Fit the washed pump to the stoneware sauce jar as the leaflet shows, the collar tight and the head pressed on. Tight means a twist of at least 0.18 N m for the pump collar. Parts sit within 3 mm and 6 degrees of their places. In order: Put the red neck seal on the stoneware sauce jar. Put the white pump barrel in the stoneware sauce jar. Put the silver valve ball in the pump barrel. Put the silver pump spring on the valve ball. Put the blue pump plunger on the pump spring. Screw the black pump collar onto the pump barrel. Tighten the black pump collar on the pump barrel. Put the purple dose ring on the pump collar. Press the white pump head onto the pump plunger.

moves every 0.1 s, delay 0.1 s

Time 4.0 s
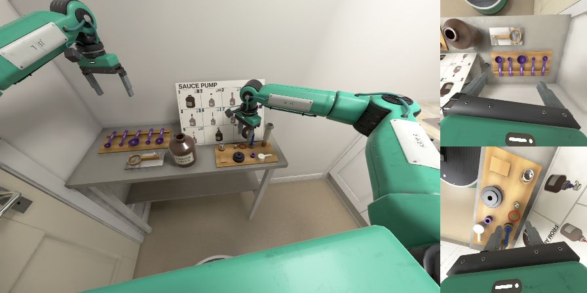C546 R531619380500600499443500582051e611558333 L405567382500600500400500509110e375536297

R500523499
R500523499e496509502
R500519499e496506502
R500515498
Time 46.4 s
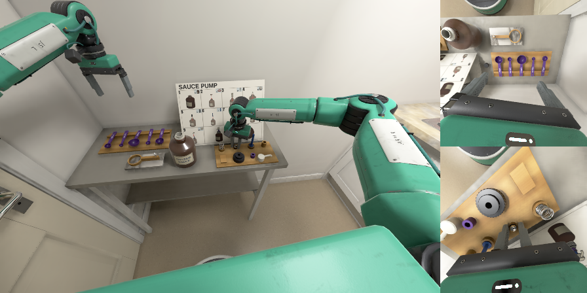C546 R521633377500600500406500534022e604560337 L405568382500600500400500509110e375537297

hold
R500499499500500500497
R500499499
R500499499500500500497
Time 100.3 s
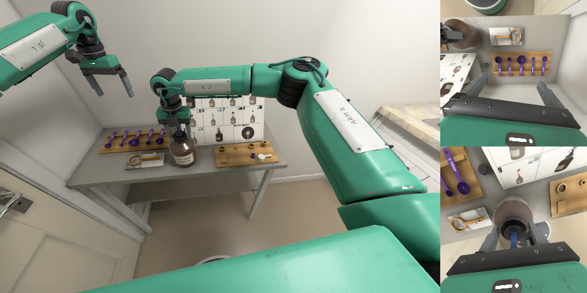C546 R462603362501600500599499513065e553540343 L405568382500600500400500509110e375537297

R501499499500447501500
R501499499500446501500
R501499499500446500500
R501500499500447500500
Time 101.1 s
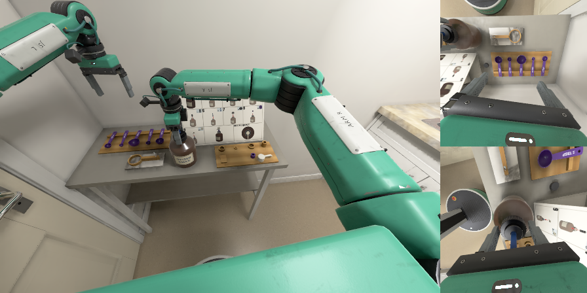C546 R462603362501600500491500600065e553544344 L405568382500600500400500509110e375537297

R502499499500446501500
R502499499500447500500
R502499499500446500500
R501499498500446500500
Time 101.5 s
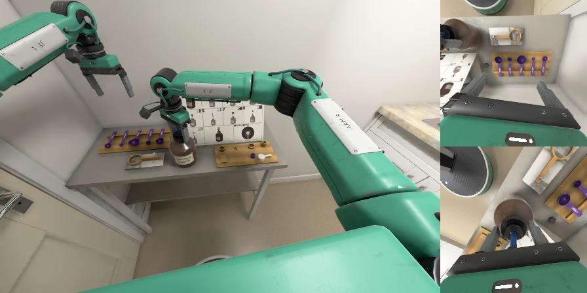C546 R462603362500600500415500553065e553547344 L405568382500600500400500509110e375537297

R502499499500447500500
R502499499500446500500
R501499499500445500500
R501499499500453500500
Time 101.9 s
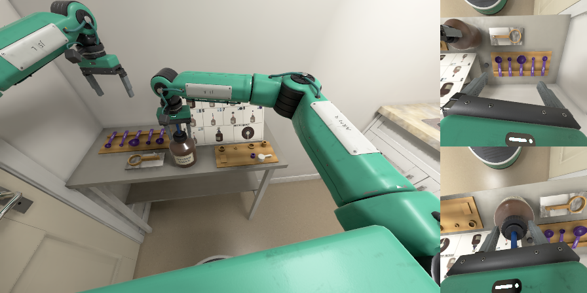C546 R462603362500600500404500473065e554549344 L405568382500600500400500509110e375537297

R501500499500466500500
R501500499500480500500
R501499499500492500500
hold
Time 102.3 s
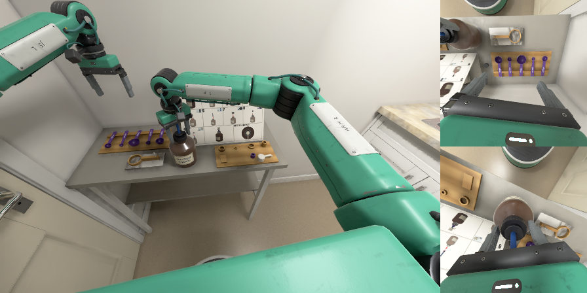C546 R462603362500600500424500435065e554550344 L405568382500600500400500509110e375537297

hold
R502499499500500500495
hold
R501499499500500500495
hold
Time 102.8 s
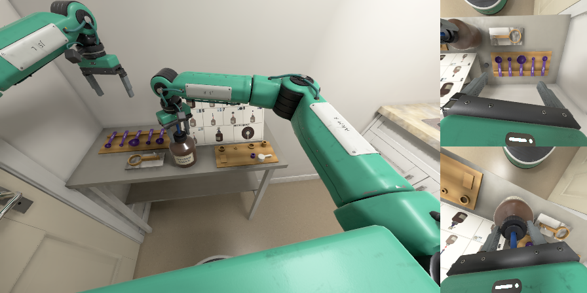C546 R462603362500600500425500434060e554550344 L405568382500600500400500509110e375537297

R501499500500500500495
hold
hold
R501499499501500500505
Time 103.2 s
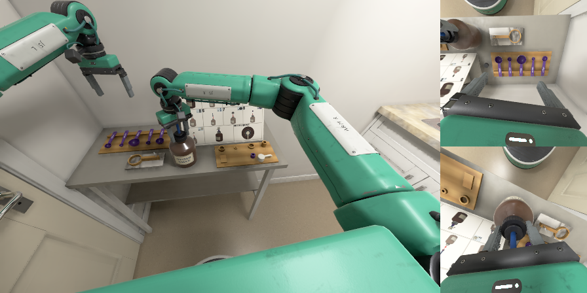C546 R462603362500600500425500434054e553550345 L405568382500600500400500509110e375537297

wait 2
R501499499500500500500
R502499500500501500500
R501500499500506500500
R501502499500512500500
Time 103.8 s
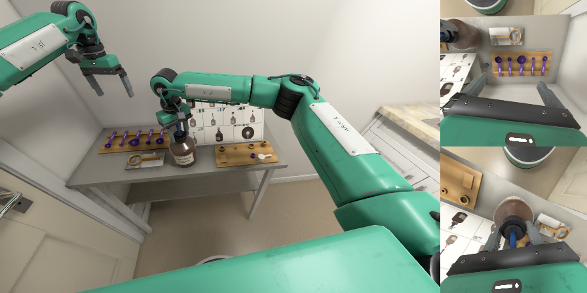C546 R462603362500600500425500434054e553550344 L405568382500600500400500509110e375537297

R501503499500518500500
R501503499500523500500
R501503499500525500500
R501503500500526500500
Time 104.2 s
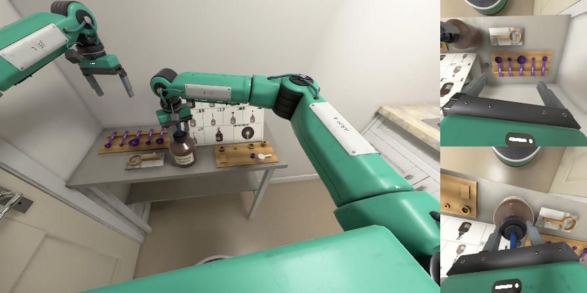C546 R462603362500600500410500456054e553550345 L405568382500600500400500509110e375537297

R501503500500525500500
R501503500500525500500
R501503500500526500500
R502503500500526500500
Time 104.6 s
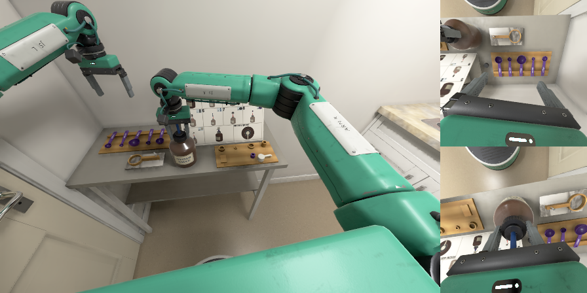C546 R462603362500600500400500492054e553550345 L405568382500600500400500509110e375537297

R502502500500526500500
R502503500500526500500
R501503499500526500500
R501502499500526500500
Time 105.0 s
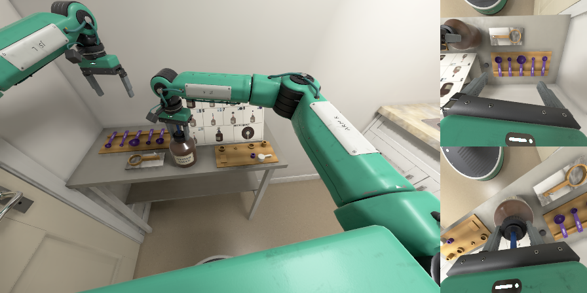C546 R462603362500600500405500530054e553549345 L405568382500600500400500509110e375537297

R502502500500526500500
R502503500500525500500
R502502500500525500500
R502502500500526500500
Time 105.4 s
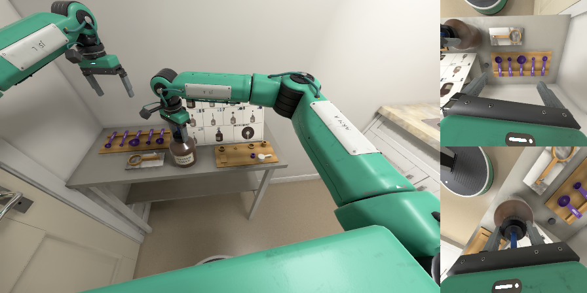C546 R462603362500600500423500564054e553548345 L405568382500600500400500509110e375537297

R502502500500526500500
R502503499500525500500
R502503499500526500500
R502502499500526500500
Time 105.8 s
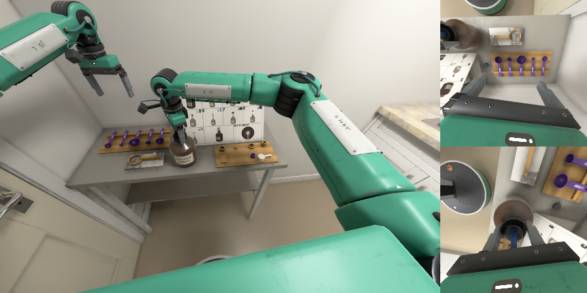C546 R462603362500600500449500586054e553548344 L405568382500600500400500509110e375537297

R502502499500525499500
R502502499500525499500
R502503499500526500500
R502503499500526500500
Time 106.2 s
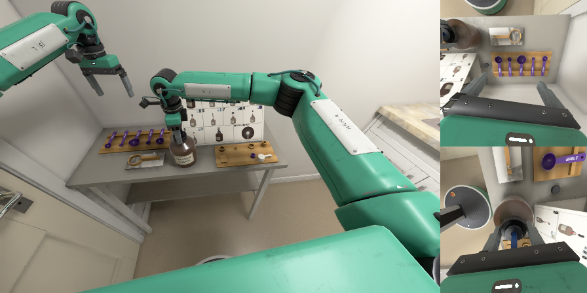C546 R462603362500600500489500599054e553547344 L405568382500600500400500509110e375537297

R502502499500525500500
R502502499500526500500
R502503499500526500500
R502503499500526500500
